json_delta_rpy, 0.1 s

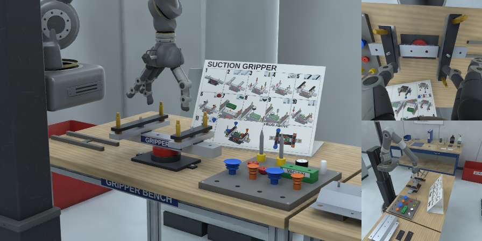R 496 -11 187, 0 1 -100, 6 100 1, 114, tips 0 -73 176, 30 120 161, 0 64 178, -30 125 157. Base. Camera -924 -1084 555, 79 57 -24, 58 -81 -1

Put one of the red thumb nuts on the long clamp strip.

{"arm": {"position": {"x": 3.2, "y": -23.6, "z": 1.5}, "rotation": {"roll": 0.2, "pitch": -0.1, "yaw": -0.1}, "grip": 0.63, "thumb": {"thumb_x": 0.0, "thumb_y": 2.7, "thumb_z": 0.0}, "middle": {"middle_x": 0.0, "middle_y": -3.3, "middle_z": 0.0}}}
